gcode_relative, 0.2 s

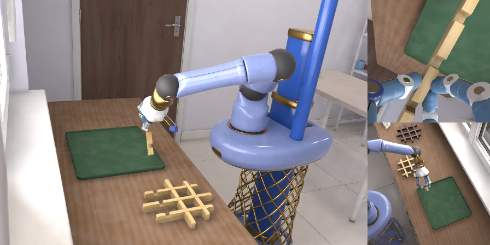R 486 -46 932, -9 -68 -72, 99 -13 -1, 8, tips 0 -17 146, 7 6 144, -7 6 143. Base. Camera 998 979 1436, -50 -77 -40, -86 51 10

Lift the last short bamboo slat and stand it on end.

G91 G1 X2.1 Y14.5 Z0.0 A-8.2 B1.1 C0.0 S0.0
M100 (thumb) 0.0 0.9 -1.0
M100 (middle) -1.2 -0.2 0.3
